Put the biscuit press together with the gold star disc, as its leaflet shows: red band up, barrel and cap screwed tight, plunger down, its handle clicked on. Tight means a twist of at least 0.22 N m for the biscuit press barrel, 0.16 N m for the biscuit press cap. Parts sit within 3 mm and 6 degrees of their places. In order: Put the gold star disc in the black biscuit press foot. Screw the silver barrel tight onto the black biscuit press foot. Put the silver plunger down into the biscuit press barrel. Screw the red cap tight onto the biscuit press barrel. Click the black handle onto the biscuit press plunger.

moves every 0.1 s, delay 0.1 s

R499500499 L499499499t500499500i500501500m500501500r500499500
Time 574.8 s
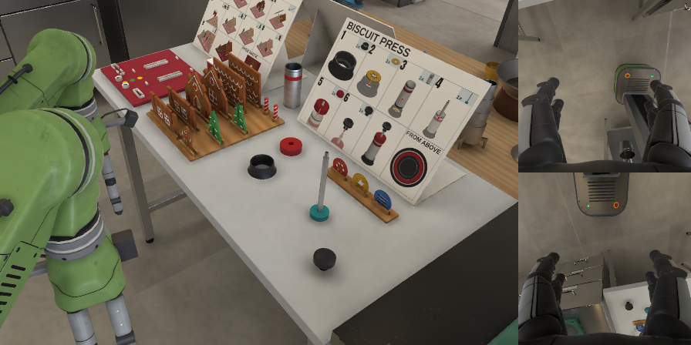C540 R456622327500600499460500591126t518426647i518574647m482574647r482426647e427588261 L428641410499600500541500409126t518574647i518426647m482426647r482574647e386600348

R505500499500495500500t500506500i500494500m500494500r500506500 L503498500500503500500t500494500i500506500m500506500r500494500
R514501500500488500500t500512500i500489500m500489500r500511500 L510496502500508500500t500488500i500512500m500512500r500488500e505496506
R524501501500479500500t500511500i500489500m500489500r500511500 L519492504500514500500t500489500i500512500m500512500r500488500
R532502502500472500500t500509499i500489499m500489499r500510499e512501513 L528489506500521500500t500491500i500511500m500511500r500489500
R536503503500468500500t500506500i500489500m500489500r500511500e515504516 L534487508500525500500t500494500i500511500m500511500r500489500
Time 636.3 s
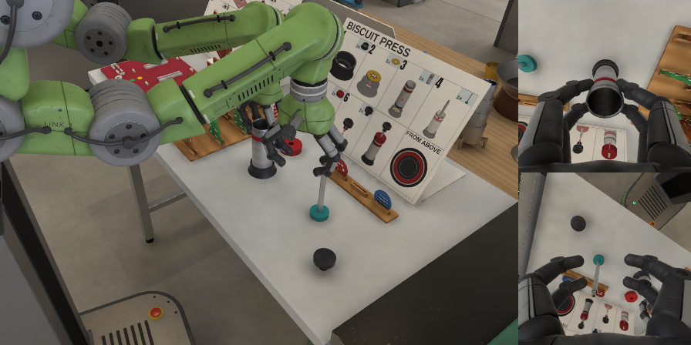C540 R520634416500600499408501540052t519466633i518534634m482534633r482466633e453591386 L502654469503600500445501583029t520522645i518477644m482478644r482523644e425596469

L497520499500555502500
L497520500500555502500
L497520500500556501500
L497519500501556501500
L497519500501555502500
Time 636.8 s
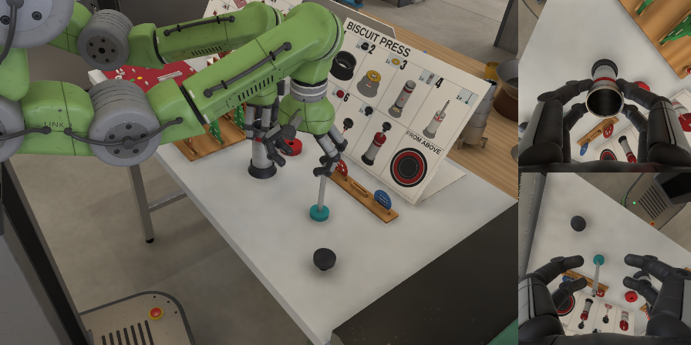C540 R520634416500600500408501540052t519466633i518534634m482534633r482466633e453591386 L501654470503600499534500594029t520522645i518477644m482478644r482523644e425599469

L497519500500555502500
L498519500500555502500
L497519500501555502500
L497519500501555502500
L497518501500555502500
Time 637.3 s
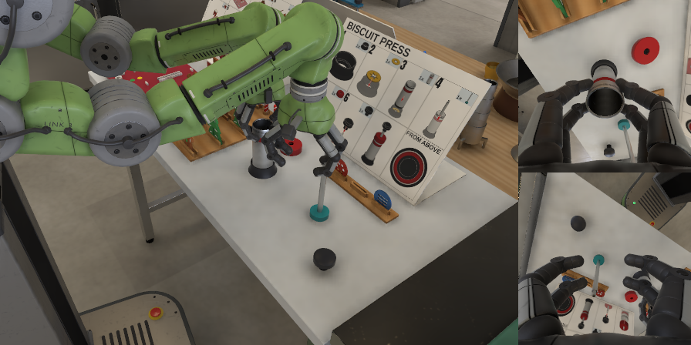C540 R520634416500600500408501540052t519466633i518534634m482534633r482466633e453591386 L502654470501600499599499510029t520522645i518477644m482479644r482522644e426603469

L496518501500554502500
L495518501500547501500
L494518501500537501500
L494518501500522502500
hold
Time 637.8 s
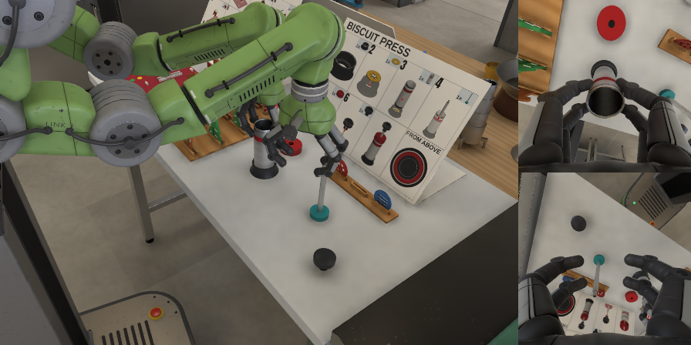C540 R520634416500600500408500540052t519466633i518534634m482534633r482466633e453591386 L503654470501600499582498443029t521522645i518477644m482479644r482522644e426605469

hold
R503497503497494501500 L495505502t499481493i500529489m500527489r500471489
R506493506493488502500e512493509 L495495502t499493498i500511498m500510498r500490498
R508489509489481503500e518489514 L497493502t500500499i500500501m500499500r500499500e499498500
R508487511487476503500e511493510 Lt500501500i500499500r500501500e500499500
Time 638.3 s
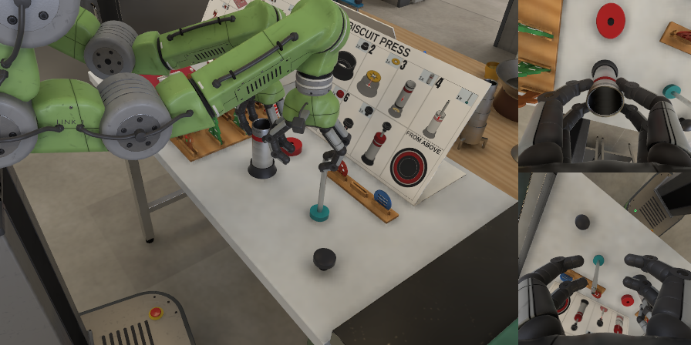C540 R522632417499600492404501528052t519466633i518534634m482534633r482466633e455590388 L502653471499600499580500440031t521523645i518476645m482478645r482523645e426605469

R509487511485473501500 Lt500501499i500499499m500499499r500501499
R510490512484472500500 L497497499500499500500t499502500i500499499m500499499r500501499
R512495513484472499500 L498490499500494500500t499506500i500495500m500494500r500505500
R513500514485472497500 L498483501500488500500t499511501i500490501m500488502r500511501
R513501515486472495500 L495474507500479500500t498510501i500490501m500487502r500513501
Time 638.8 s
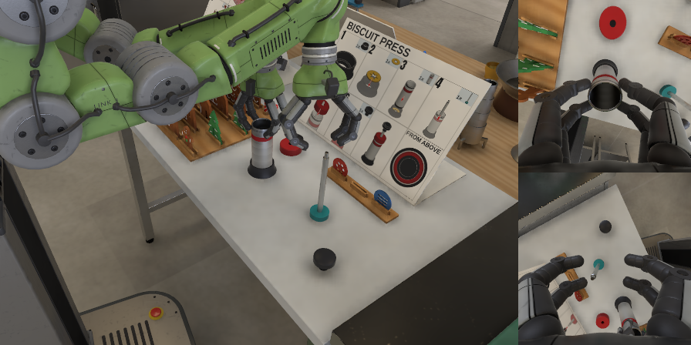C540 R530628424511592464404501471052t519466633i518534634m482534633r482466633e463582400 L501648471499600499585500448045t520531645i518470645m482471645r482530645e426602469

R511501514486474494500 L488470515500474500500i500494501m500492501r500509501
R508501511489479494500 L477476530500474500500t499502501r500503501
R505501507493485495500 L467485544500477501500
R502501503497491497500 L463491551500478501500
L463494552500478501500m500500501r500499500
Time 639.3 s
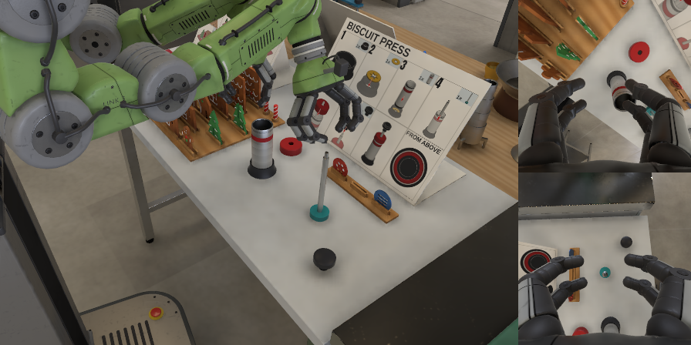C540 R535628429533583456420500441052t519466633i518534634m482534633r482466633e461585403 L488637489501600499600499491057t519537647i518464646m482464646r482537647e415597473

L463496552501478501500
R500501499 L463499553501478501500
L462501553501479501500
L461501553501479501500
L462500553501478501500
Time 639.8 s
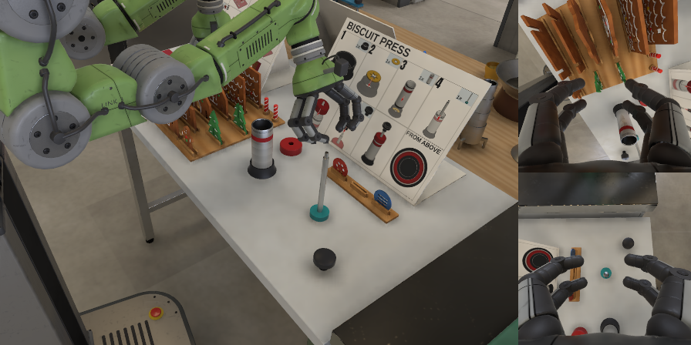C540 R535628429533583456420500440052t519466633i518534634m482534633r482466633e461586403 L467636517501600498595500531057t519537647i518464646m482464647r482537646e406596475

L464500553501479501500
L467500550501481501500
L471501544501483501500
L478502532501487501500
L485501520501491500500
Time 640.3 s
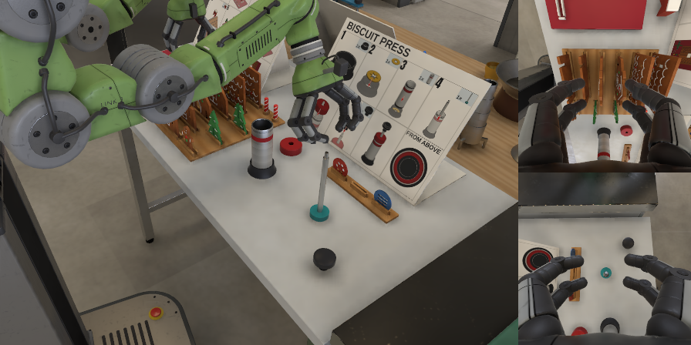C540 R535628429533583456420501440052t519466633i518534634m482534633r482466633e461586403 L451637541501600498580501561057t519537647i518464646m482464647r482537646e406595482

L492500509
hold
L499499499
hold
hold
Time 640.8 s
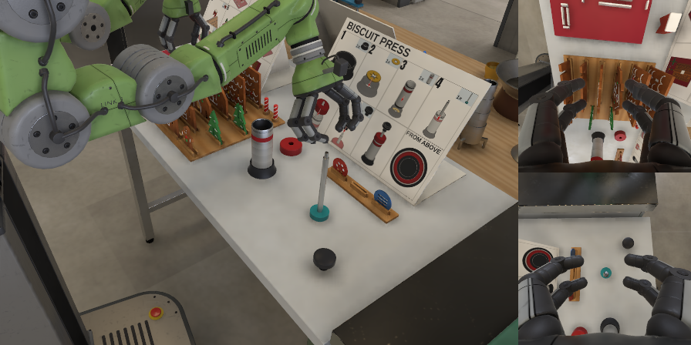C540 R535628429533583456420501440052t519466633i518534634m482534633r482466633e461586403 L449637543501600499577500563057t519537647i518464646m482464647r482537646e406596483

Rt500499502i500502501m500501501r500498501
Rt500490509i500510508m500510508r500490508
Rt500478513i500525513m500524513r500475513
Rt500471512i500532512m500532512r500468512
Rt500474506i500528506m500528506r500472506
Rt500482501i500516501m500517501r500484501
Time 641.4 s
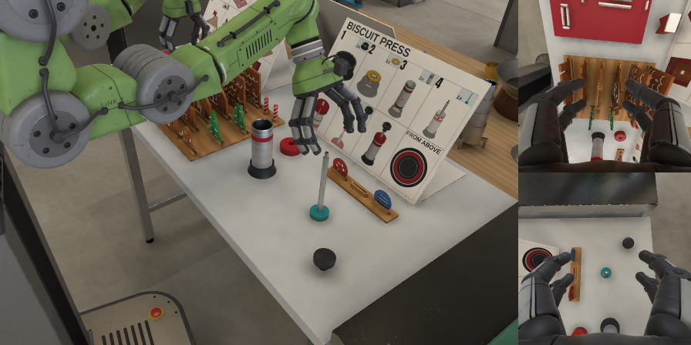C540 R535628429533583456420501440108t519440647i518563647m482563647r482437647e461586403 L449637543501600499577500563057t519537647i518464646m482464647r482537646e406596483

Ri500506499
hold
hold
R499506498t500508500i500495500m500494500r500505500
R499513497t500512500i500489500m500488500r500511500
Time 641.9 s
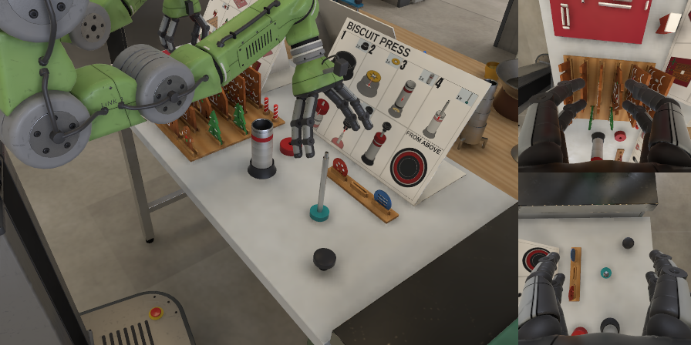C540 R535629429533583456420500440126t519428647i518572647m482573647r482428647e461586403 L449637543501600499577500563057t519537647i518464646m482464647r482537646e406596483

R499519496i500489499r500511499e499505498
R500521497t500508499i500490499m500490499r500510499
R499521498t500505499i500489499m500490499r500510499
R500517498t500505500i500487500m500489500r500512500
R500515498t500505500i500487500m500488500r500512500
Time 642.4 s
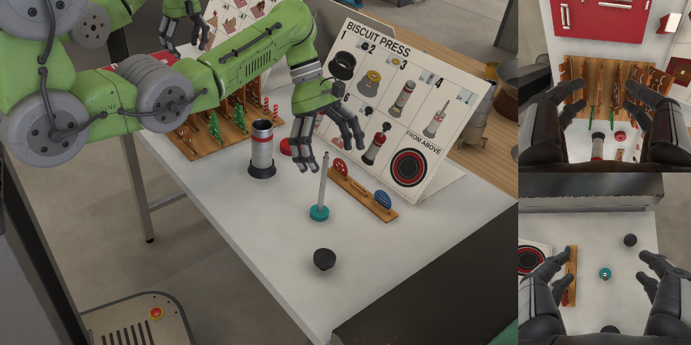C540 R535640428533583456420500440095t519443647i518554646m482555646r482446646e460590402 L449637543501600499577500563057t519537647i518464646m482464647r482537646e406596483

R499513499t500507500i500487500m500488500r500512500
R499507499t500508500i500487500m500488500r500512500
Rt500508500i500487500m500488500r500512500
Rt500508500i500488500m500488500r500512500
Rt500509500i500490500m500488500r500512500
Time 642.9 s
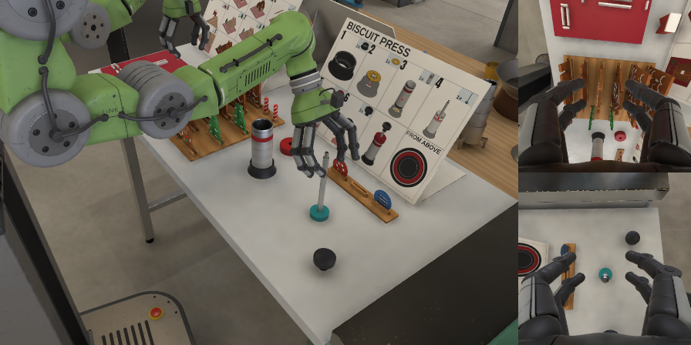C540 R535643428533583456420501440065t519454647i518535646m482537647r482463647e460592402 L449637543501600499577500563057t519537647i518464646m482464647r482537646e406595483

Rt500509500i500495500m500495500r500505500
Rt500511500i500496500m500495500r500505500
Rt500512500m500497500
Rt500503499i500494499m500493499r500507499
Rt500511497i500482495m500480495r500520495
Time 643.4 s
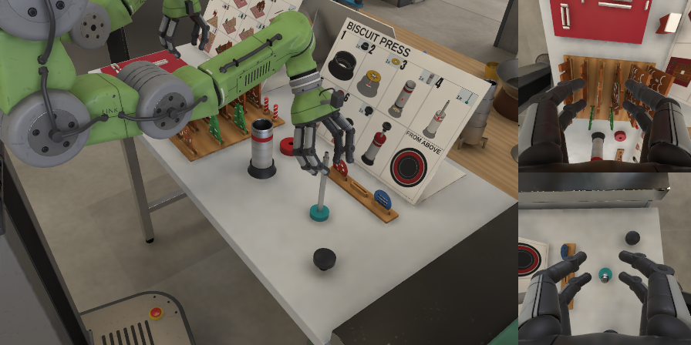C540 R535643428533583456420501440044t519469647i518528646m482529647r482471647e460592402 L449637543501600499577500563057t519537647i518464646m482464647r482537646e406595483

Rt500504500i500499500m500498500r500501500
Ri500498502m500498501r500502501
Rt500502501i500501502m500500502r500500502
Rt500504500i500497501m500497501r500503501
Rt500505500i500495500m500496500r500504500
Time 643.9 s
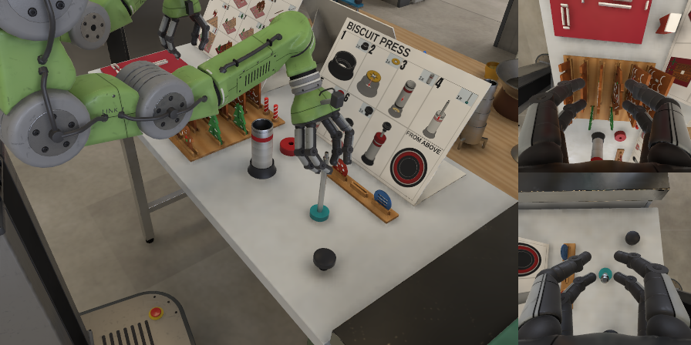C540 R535643428533583456420501440030t519474646i518521646m482521646r482480646e460592402 L449637543501600499577500563057t519537647i518464646m482464647r482537646e406595483

Rt500504500i500496500m500495500r500504500
Rt500504500i500495500m500495500r500505500
Rt500504500i500495500m500495500
Rt500504500i500496500m500495500r500505500
Rt500504500i500495500m500495500r500505500
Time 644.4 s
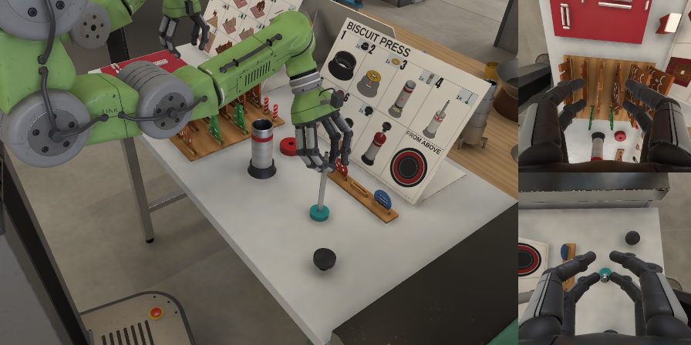C540 R535643428533583456420501440017t519481646i518514646m482514647r482485646e460592402 L449637543501600499577500563057t519537647i518464646m482464647r482537646e406595483

Rt500504500i500495500m500495500r500505500
Rt500504500i500495500m500500499r500500499
Rt500504500i500495500m500500499r500499499
Rt500504500i500495500
Rt500504500i500496500
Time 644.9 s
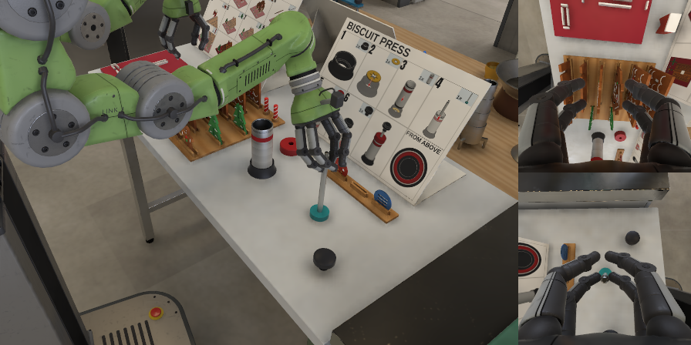C540 R535643428533583456420500440004t519487646i518508647m482513647r482486646e460592402 L449637543501600499577500563057t519537647i518464646m482464647r482537646e406595483

Rt500504500
Rt500504500
Rt500505500
Rt500505500
Rt500505497i500490496m500492497r500508497
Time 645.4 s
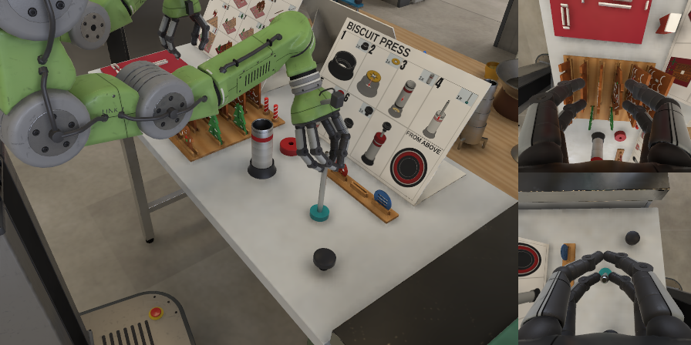C540 R535643428533583456420501440000t519492647i518506647m482513646r482486646e460592402 L449637543501600499577500563057t519537647i518464646m482464647r482537646e406595483

Rt500509494i500482491m500484493r500516493
Rt500515491i500474485m500476488r500523489
Rr500522489
hold
hold
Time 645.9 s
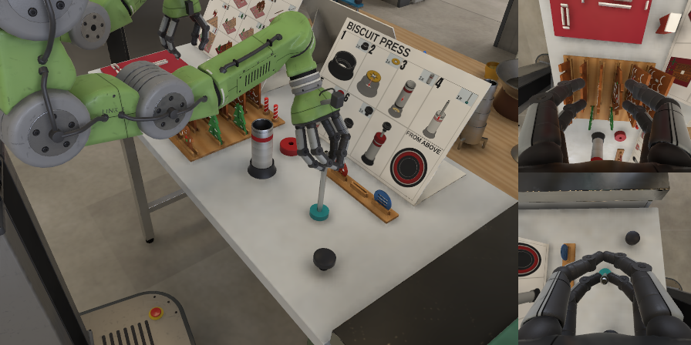C540 R535643428533583456420500440000t519493646i518503646m482510645r482488645e460592402 L449637543501600499577500563057t519537647i518464646m482464647r482537646e406595483

hold
R499491499
R499482501
R499471507500497500500
R499462514500493500500
R500454522500491500500
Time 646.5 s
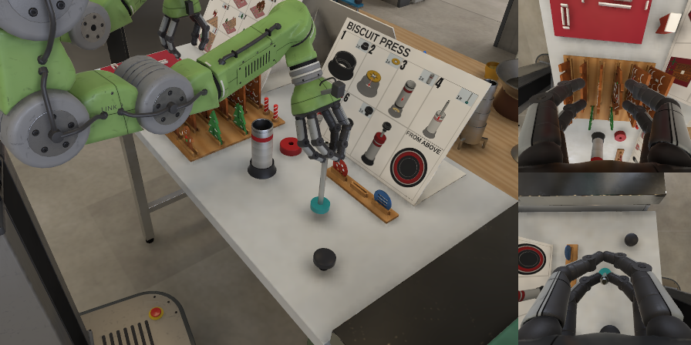C540 R535634430535583457422501437000t519493646i518503646m482510645r482488645e460587403 L449637543501600499577500563057t519537647i518464646m482464647r482537646e406595483

R501449527500489500500
R501447530500488500500e507477517
R497450531500488500500e506479518
R486461538500488500500e500485520
R473475544500488500500e493491521
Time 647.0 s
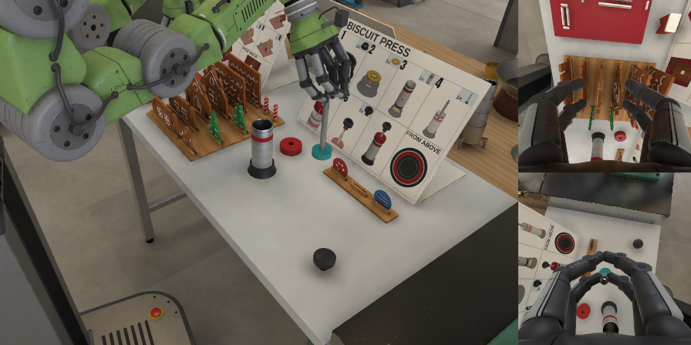C540 R535610445542583465435501424000t519493646i518503646m482510645r482488645e462577410 L449637543501600499577500563057t519537647i518464646m482464647r482537646e406595483

R462490543500487500500e486497515
R455500536500488500500e480501508
R453506525501489501500e479507501
R457507515501491501500e481510495
R467506506500494500500e486508494
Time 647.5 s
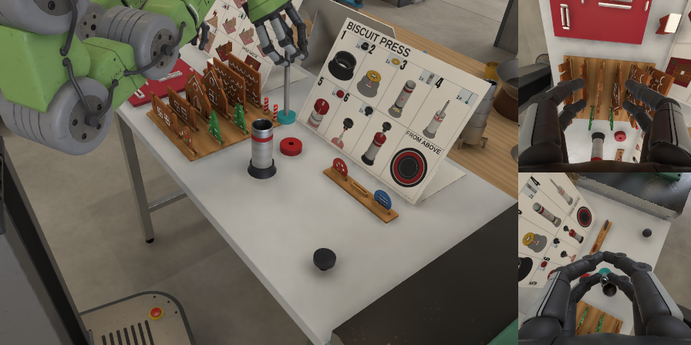C540 R515605466549583475454500411000t519493646i518503646m482510645r482488645e453576415 L449637544501600499577500563057t519537647i518464646m482464647r482537646e406595483

R478504502500496500500e491507497 Le501499501
R489502500
hold
hold
hold
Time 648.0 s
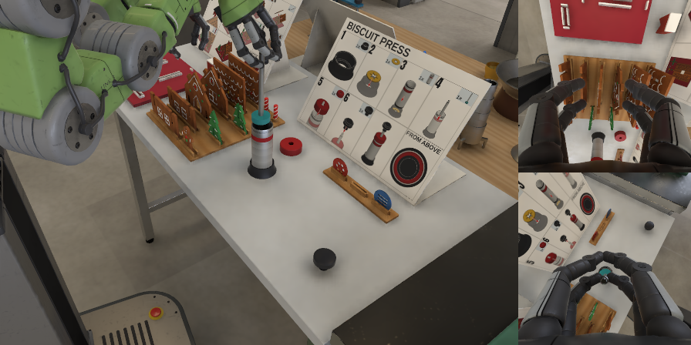C540 R505607468551583479461501408000t519493646i518503646m482510645r482489645e448580413 L449637543501600499577500563057t519537647i518464646m482464647r482537646e406595483

hold
hold
L499499498
hold
hold
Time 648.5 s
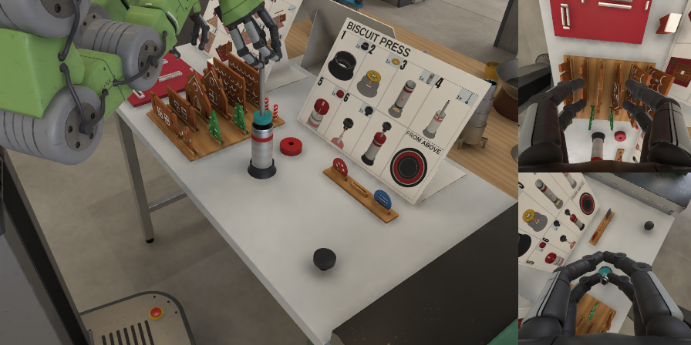C540 R505607468551583479460501408000t519493646i518503646m482510645r482489645e448579413 L449637543501600499577500563057t519537647i518464646m482464647r482537646e406595483

hold
hold
hold
hold
hold
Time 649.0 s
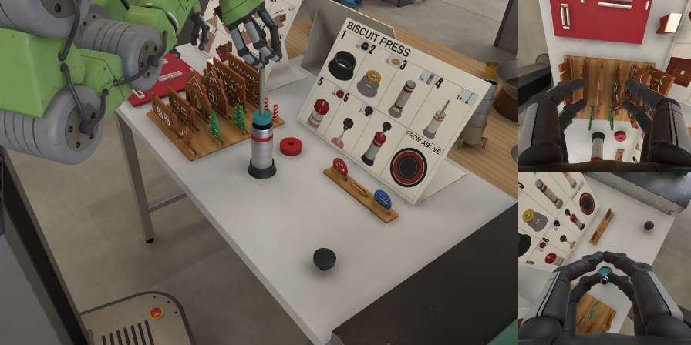C540 R505607468551583479460500408000t519493646i518503646m482510645r482489645e448579413 L449637543501600499577500563057t519537647i518464646m482464647r482537646e406595483

hold
R500501498
R501502497
R501504498
R500506499
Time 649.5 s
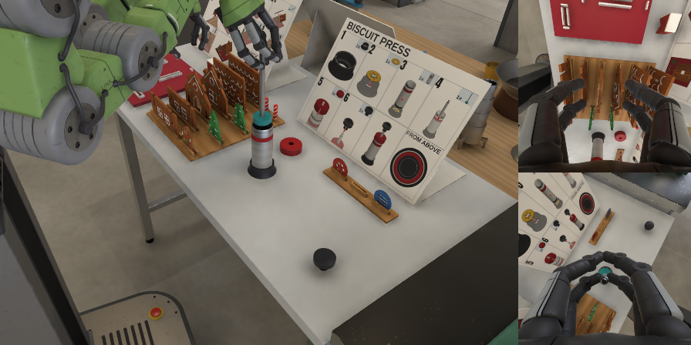C540 R505608468551583479460501408000t519493646i518503646m482510645r482489645e449580413 L449637543501600499577500563057t519537647i518464646m482464647r482537646e406595483

R499506498
R499504498
R499502498
hold
hold
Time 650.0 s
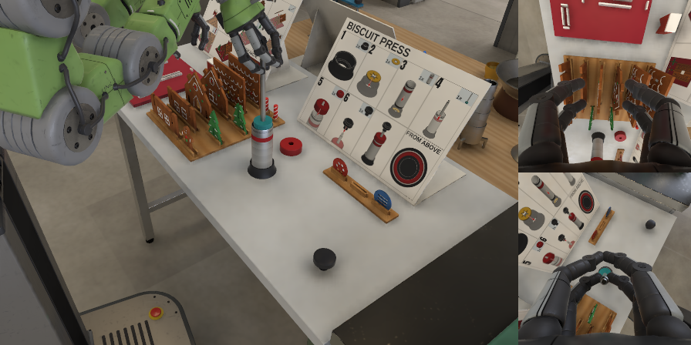C540 R505610468551583479460501408000t519493646i518503646m482510645r482489645e448582413 L449637543501600499577500563057t519537647i518464646m482464647r482537646e406595483

hold
hold
hold
R499503498
R499508498
R499517499
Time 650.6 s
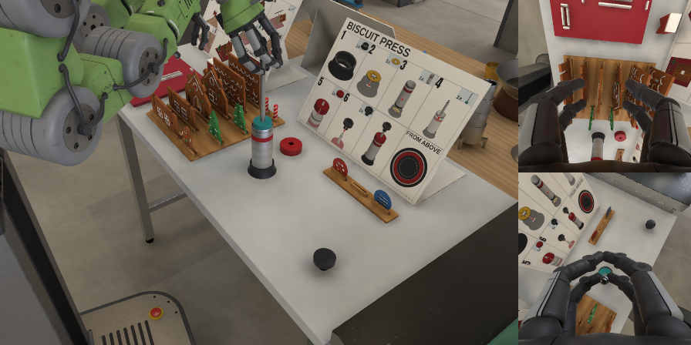C540 R505611467551583479460501408000t519493646i518503646m482510645r482489645e448582412 L449637543501600499577500563057t519537647i518464646m482464647r482537646e406595483

R499524500
R498530500
R498533499e498514495
R498535498
R498533498
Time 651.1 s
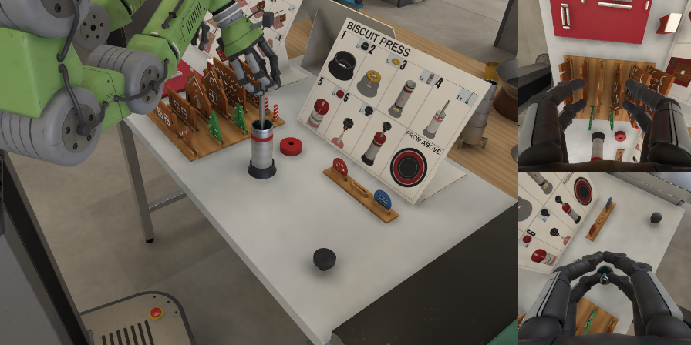C540 R505625468551583478460500408000t519493646i518503646m482510645r482489645e448589411 L449637543501600499577500563057t519537647i518464646m482464647r482537646e406595483

R499528499
R500522499
R500515498
R499510498
hold
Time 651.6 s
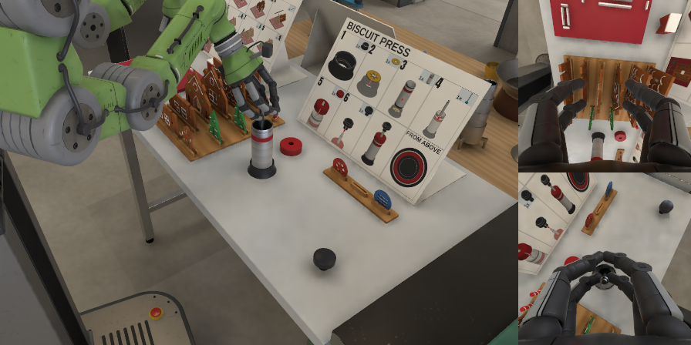C540 R505639468551583478460500408000t519493646i518503646m482510645r482489645e447596410 L449637543501600499577500563057t519537647i518464646m482464647r482537646e406595483

R499500499
hold
hold
R500498499t500514492i500478486m500479489r500521490
R500497499t500503497i500491494m500491495r500509496
Rt500481501i500518501m500515501r500487501
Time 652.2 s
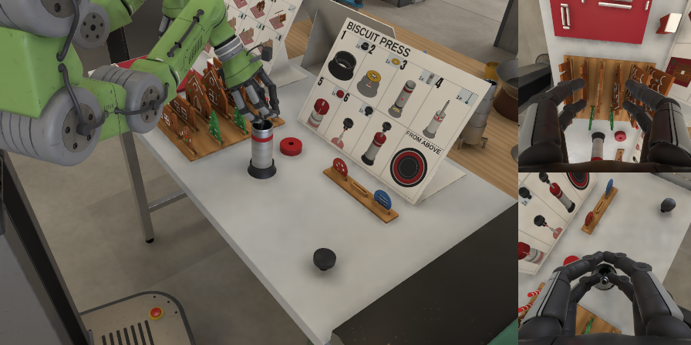C540 R505641468551583479460501408000t519493646i518503646m482510645r482489645e447597409 L449637543501600499577500563057t519537647i518464646m482464647r482537646e406595483

R499497498t500472501i500538501m500531501r500471501
R499490498t500468501i500539501m500534501r500467501
R500482498500499501500t500479500i500527500m500523500r500477500
R504473498501497502500m500510500r500490500
R509472498501493504500m500502500r500498500
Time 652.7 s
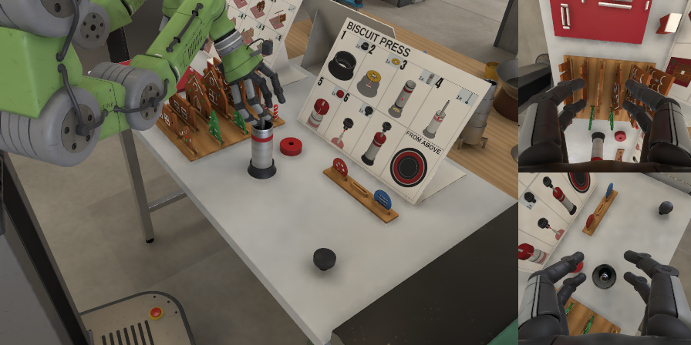C540 R505636468551584479461500408063t519460647i518539647m482541647r482459647e447595410 L449637543501600499577500563057t519537647i518464646m482464647r482537646e406595483

R524493499502484509500
R538519501503474514500
R541534508503470516500
R536539517503469517500
R524542526501468517500
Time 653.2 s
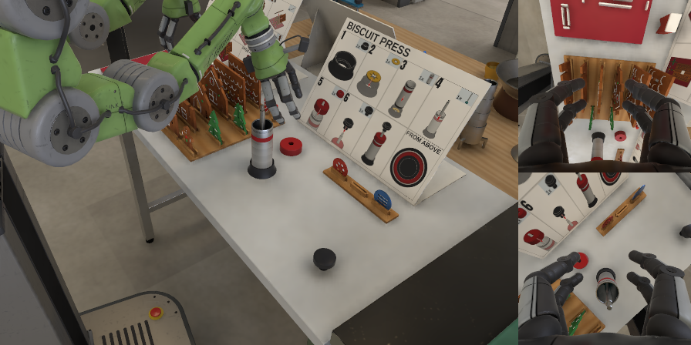C540 R519638470537593497495498400070t519457647i518543647m482543647r482457647e455594409 L449637543501600499577500563057t519537647i518464646m482464647r482537646e406595483

R512543532499468517500
R500540534497470515500
R492536533496473513500
R490527525497479510500
R492516517498486506500
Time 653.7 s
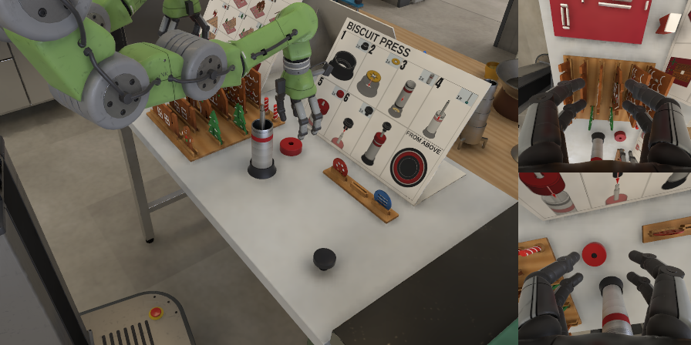C540 R524661487506600502549499413070t519457647i518543647m482543647r482457647e473587426 L449637543501600499577500563057t519537647i518464646m482464647r482537646e406595482

R495508508500493503500
hold
hold
hold
hold
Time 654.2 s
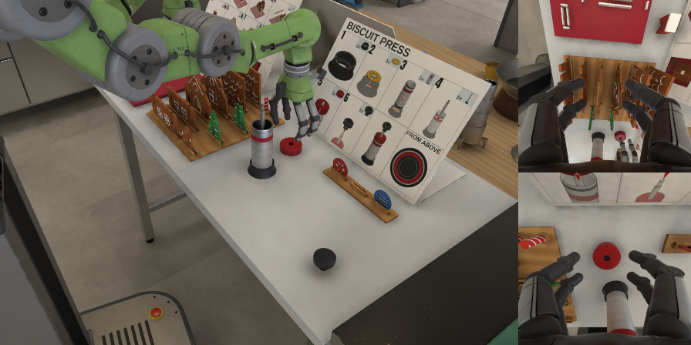C540 R521666492500600501560501420070t519457647i518543647m482543647r482457647e476583432 L449637543501600499577500563057t519537647i518464646m482464647r482537646e406595482

hold
hold
R499506496e502494501
R498514494
R498520495
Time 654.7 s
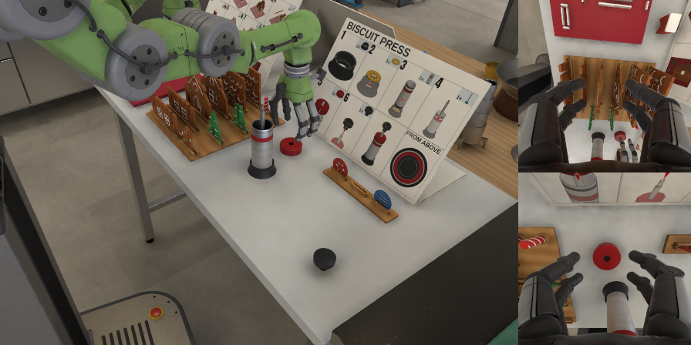C540 R521667492500600501560501420070t519457647i518543647m482543647r482457647e476582432 L449637543501600499577500563057t519537647i518464646m482464647r482537646e406595482

R499524496500500499500
R500521498
R499517498
R499508498
R499502498
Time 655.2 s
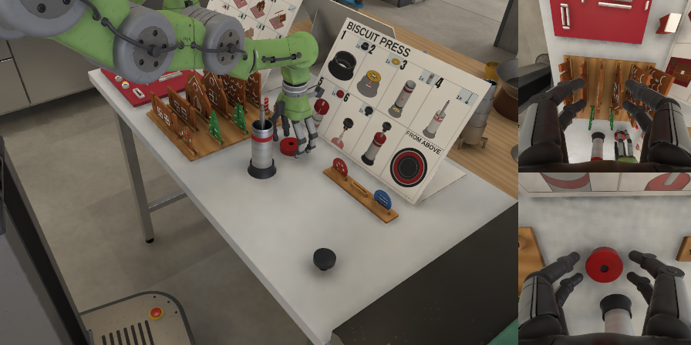C540 R521678491500600500560500420070t519457647i518543647m482543647r482457647e478583435 L449637543501600499577500563057t519537647i518464646m482464647r482537646e406595482

hold
hold
hold
hold
Rt500506500i500494500m500494500r500506500
Rt500511500i500489500m500489500r500511500
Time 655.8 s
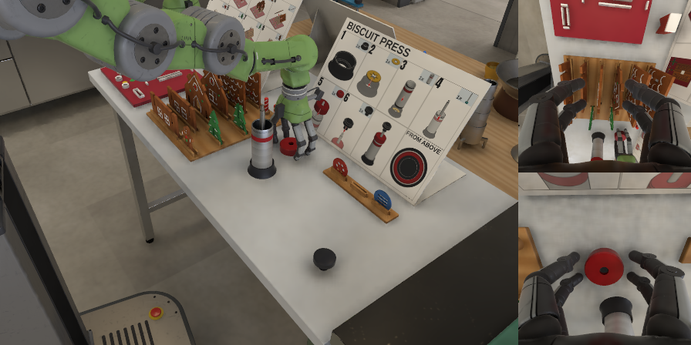C540 R521679491500600501560500420070t519457647i518543647m482543647r482457647e478583435 L449637543501600499577500563057t519537647i518464646m482464647r482537646e406595482

Rt500512500i500488500m500488500r500512500
Rt500512500i500488500m500488500r500512500
Rt500503499i500495499m500495499r500505499
Rt500512497i500482496m500482496r500518496
Rt500522492i500468488m500467488r500532488
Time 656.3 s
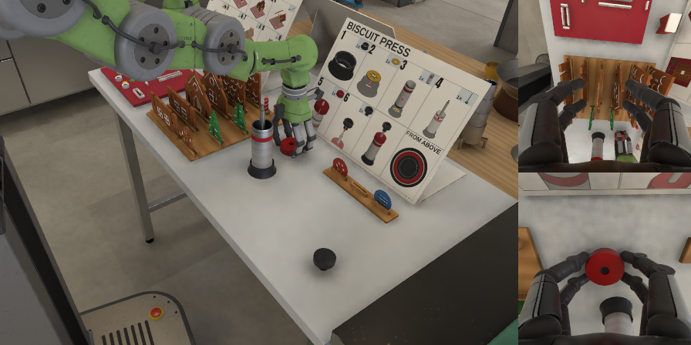C540 R521679491500600501560500420044t519470646i518530647m482531647r482469646e478583435 L449637543501600499577500563057t519537647i518464646m482464647r482537646e406595482

Rt500530488i500460481m500459481r500541481
Ri500461482m500460482
Rt499527489m500461482r500540482
hold
hold
R499490499e497505495
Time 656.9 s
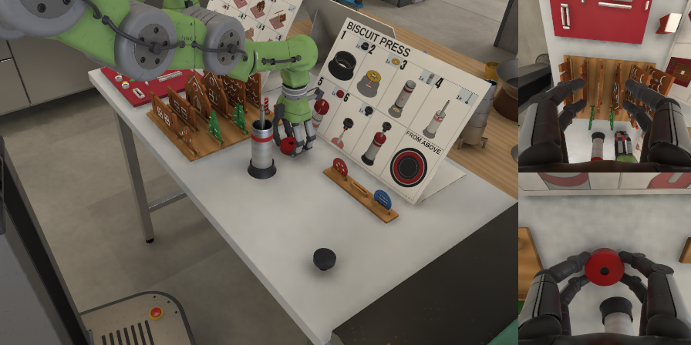C540 R521679491500600501560500420038t519473645i518527646m482528646r482472646e478583435 L449637543501600499577500563057t519537647i518464646m482464647r482537646e406595482

R499480498500499500500e493509491
R496468496500495500500
R494457493500492500500
R492447491500489500500
R491440490500487501500
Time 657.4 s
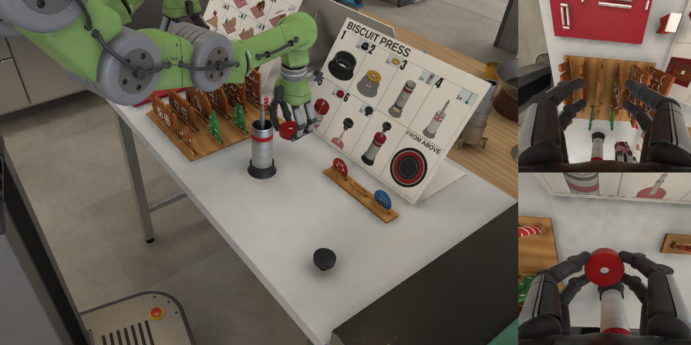C540 R520663489501600501566500425038t519473645i518527646m482528646r482472646e474588429 L449637543501600499577500563057t519537647i518464646m482464647r482537646e406595482

R491437490499486501500
R491438489499485501500
R486445484499485501500
R480455476498485501500
R473475469498486501500
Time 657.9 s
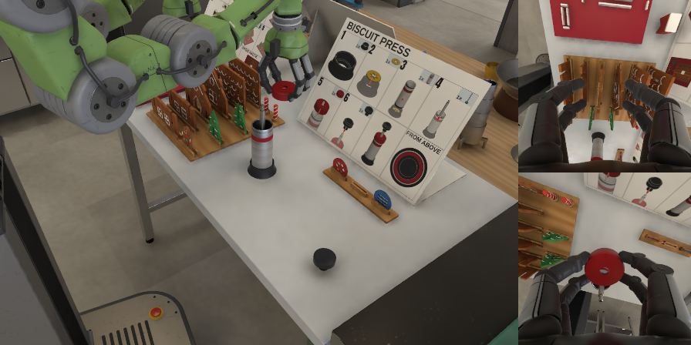C540 R514632483501600502584501445038t519473645i518527646m482528646r482472646e468582421 L449637543501600499577500563057t519537647i518464646m482464647r482537646e406595482

R470494466499488501500e476500471 Le501501501
R476504471499491501500
R484505481498494501500
R492504491
hold
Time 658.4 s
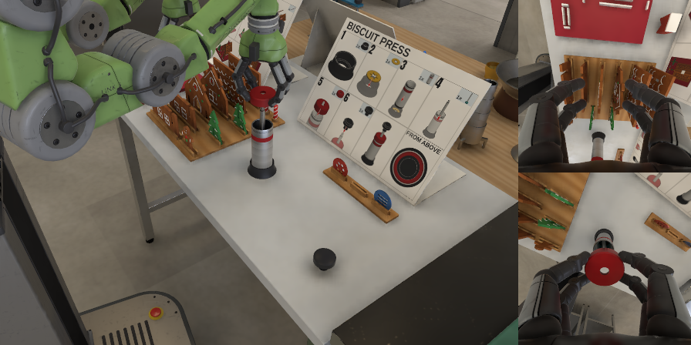C540 R502629469500600502592501461038t519473645i518527646m482528646r482472646e457582408 L449637543501600499577500563057t519537647i518464646m482464647r482537646e406595482

hold
R499500499500500500500
hold
hold
R500502500
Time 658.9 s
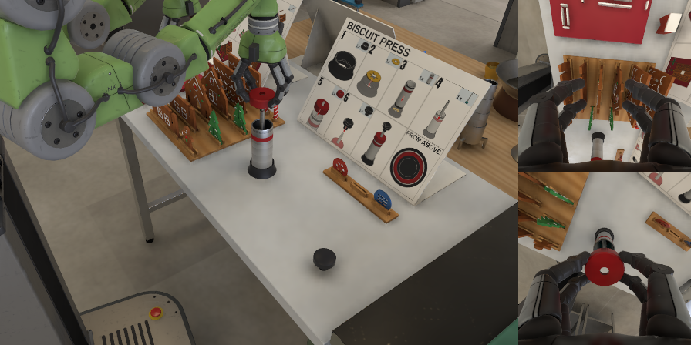C540 R502630469500600501592501461038t519473645i518527646m482528646r482472646e457582407 L449637543501600499577500563057t519537647i518464646m482464647r482537646e406595482

R500506502
R500509502
R500510500
R500512499
R499514498
